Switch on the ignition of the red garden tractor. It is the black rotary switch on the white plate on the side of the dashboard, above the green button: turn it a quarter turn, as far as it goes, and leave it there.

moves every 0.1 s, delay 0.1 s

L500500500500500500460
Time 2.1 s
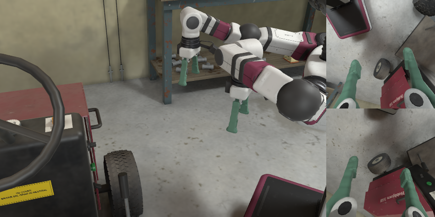C531 R522637530500600500452500412101e577601548 L554637457500600500452500412100e568585400

L496501503503498497460
L488503508507496493460
L482506510510494490460
L479508511512493489460
L478508511514493490460
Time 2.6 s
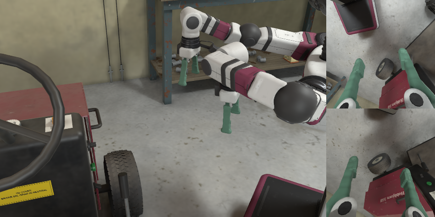C531 R522637530500600500452500412101e577601548 L548639461512599512460516410078e567587400

L479507510515494491462
L480507510516494492500
L481507510517494494500
L482507509517494496500
L482507508517494497500
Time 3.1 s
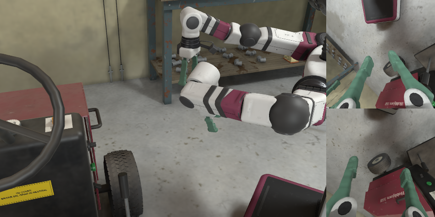C531 R522637530500600500452500412101e577601547 L537643466524587542475548416035e564593398

L482506508518494498500
L482506507518493499500
L482506505516492500500e500548488
L483506506514491499500
R500500500 L484506507513491498500
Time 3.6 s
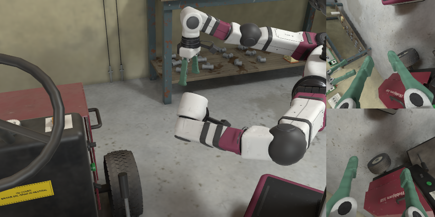C531 R522637530500600500452500412101e577601547 L527647469519568571487574434035e564609393

L484506506512489497500
L483506506512487496500
L483505505512487494500
L484505503511486493500
L485505503510486491500
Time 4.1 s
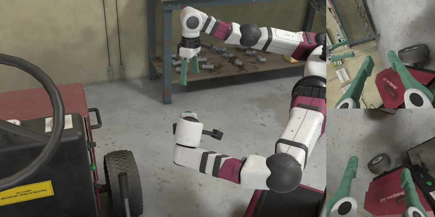C531 R522637530500600500452500412101e577601548 L518650472507547588508587452035e565628392

L486504503509487490500
L486502503509487490500
L486502502509487489500
L486502502509488489500
L485501503510488490500
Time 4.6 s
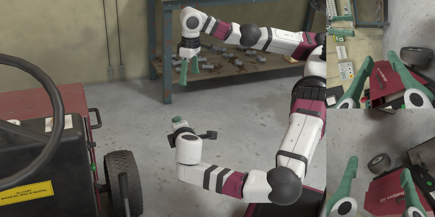C531 R522637530500600500452500412101e577601548 L510652474492531595535590473035e567639393

L486501502510487490500
L486502501510487490500
L486503502510487491500
L485502502511486492500
L486502502511486492500
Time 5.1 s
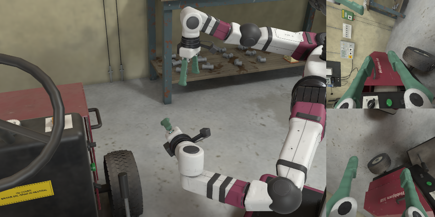C531 R522637530500600500452500412101e577601548 L502653475473516595555584502035e570649395

L486502501510486491500
L486502500510487491500
L486502499510487491500
L486502500511487491500
L486501500511487492500
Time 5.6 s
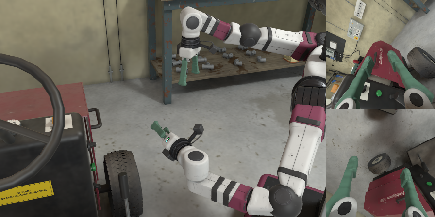C531 R522637530500600500452500412101e577601548 L494654475451504587564569533035e574658399

L486501499511488491500
L486501499512488491500
L486501499512488491500
L486501498513489491500
L487501498513489492500
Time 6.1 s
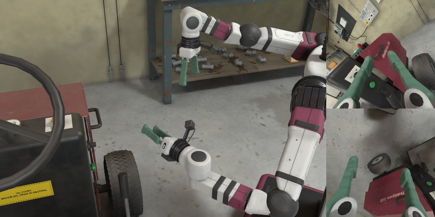C531 R522637530500600500452500412101e577601548 L486655475432496573563547561035e576667406

L487501498513489492500
L487501497513489493500
L487502497513489493500
L487502497514488493500
L487501497514488494500
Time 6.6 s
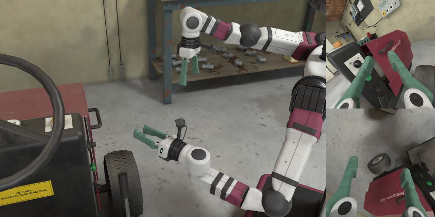C531 R522637530500600500452500412101e577601548 L478656473417490555553520583035e576675415

L488502496513487495500
L488502496513487495500
L488502496513488495500
L488502496514488496500
L489502495514487496500
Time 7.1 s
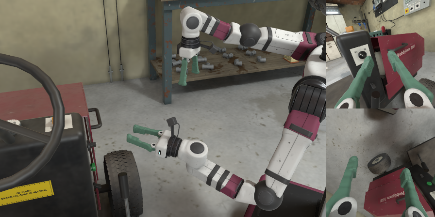C531 R522637530500600500452500412101e577601548 L471657471406488531532492594035e574681427

L490503495514487496500
L490503496514488496500
L489502496514488496500
L489502496515488497500
L489503496515488498500
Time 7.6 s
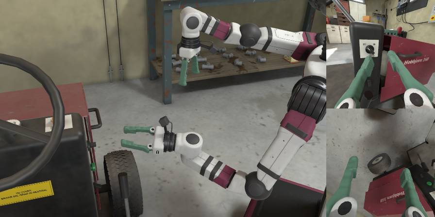C531 R522637530500600500452500412101e577601548 L465658469401490505508464593035e571684439

L489503497515489498500
L489503497515489498500
L489504496515489498500
L489504496515489498500
L491503497513491498500
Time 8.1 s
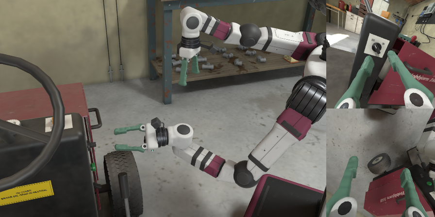C531 R522637530500600500452500412101e577601548 L459660467402496481488439578035e564682450

L493502497511492499500
hold
L499500500
hold
hold
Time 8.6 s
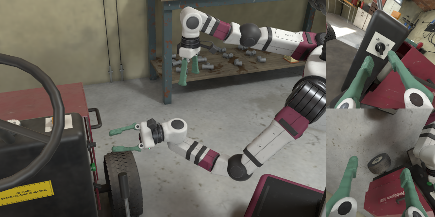C531 R522637530500600500452500412101e577601548 L456661466404500472480429568035e560679455

L487500495501500500500
L474500491
L470500491
L472500493
L479499495
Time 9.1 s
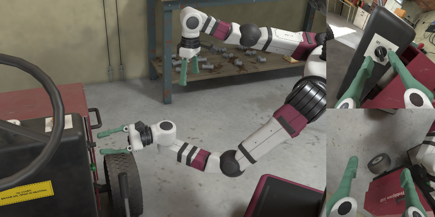C531 R522637530500600500452500412101e577601548 L446661462404500472480429567035e553674454

L487499496
L494500498
hold
hold
hold
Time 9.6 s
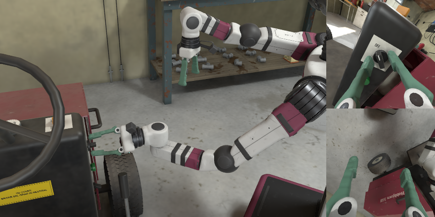C531 R522637530500600500452500412101e577601548 L441661461404500472480429567035e548670455

L500500500500500500465
hold
hold
hold
hold
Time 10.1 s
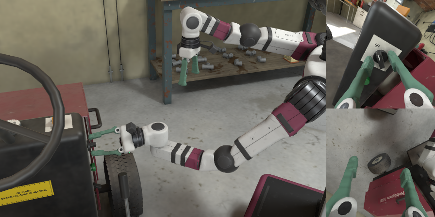C531 R522637530500600500452500412101e577601548 L441661461404500472480429567034e548670455

hold
hold
hold
hold
hold
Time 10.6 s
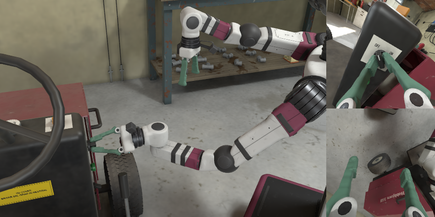C531 R522637530500600500452500412101e577601548 L441661461404500472480429567011e548670455

L500499500498500499500
L500499500486500496500
L501499500472500492500
L501499500461500488500
L501498500454500486500
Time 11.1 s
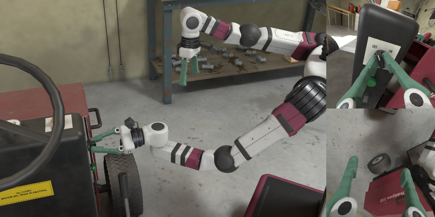C531 R522637530500600500452500412101e577601548 L441661461404500472475454585010e548670455

L501498501450500485500
L501498501450500485500
L501498501453501486500
L501498501457501488500
L501498501465501490500
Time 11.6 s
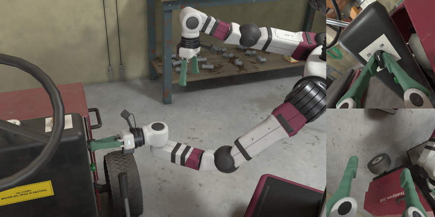C531 R522637530500600500452500412101e577601548 L441661461404501472475545586010e548670454

L501498501474501493500
L501498501485501496500
hold
hold
hold
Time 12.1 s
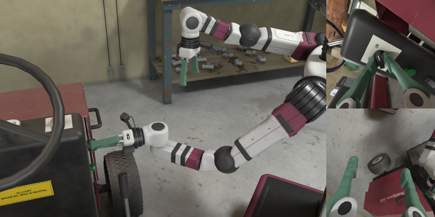C531 R522637530500600500452500412101e577601548 L441661460404501472481572567010e548670454

L501498502498500500525
hold
hold
hold
hold
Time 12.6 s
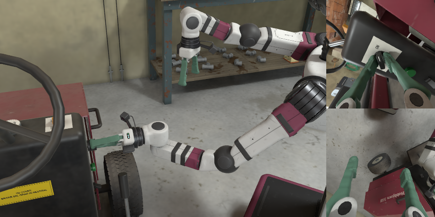C531 R522637530500600500452500412101e577601548 L441660461404500472481572566017e548670455

hold
L500501499500500500500
L500500499
L506500501
L517499505
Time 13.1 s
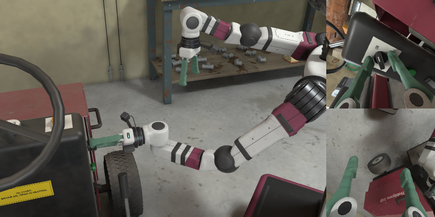C531 R522637530500600500452500412101e577601547 L441660461404500472481573566035e548670455

L529499509
L540499513
L546500515
L546500513
L534499508
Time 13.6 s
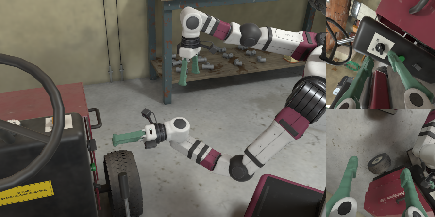C531 R522637530500600500452500412101e577601547 L461661467404501473482573566035e561680456

L515499503
hold
hold
hold
hold
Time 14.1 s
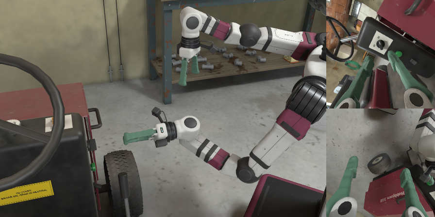C531 R522637530500600500452500412101e577601548 L467660468404500472481573566035e568684458

hold
L501499501
hold
L500499501
hold
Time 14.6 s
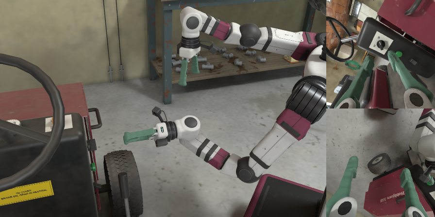C531 R522637530500600500452500412101e577601548 L467660469404500472481573566035e568684458

hold
hold
hold
hold
hold
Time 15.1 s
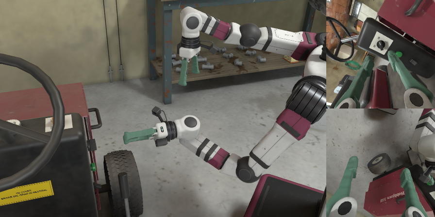C531 R522637530500600500452500412101e577601548 L467660469404500472481573566035e568684458

hold
hold
hold
hold
hold
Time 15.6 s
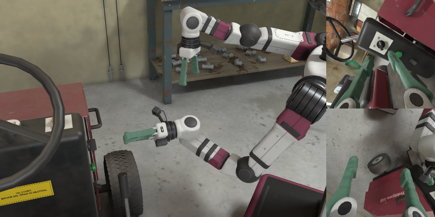C531 R522637530500600500452500412101e577601548 L467660469404500472481573566035e568684458

hold
hold
hold
hold
hold
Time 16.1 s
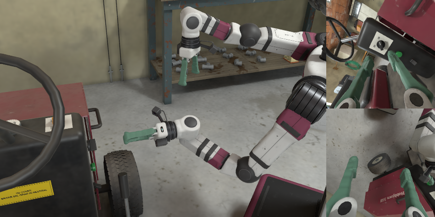C531 R522637530500600500452500412101e577601548 L467660469404500472481573566035e568684458

done
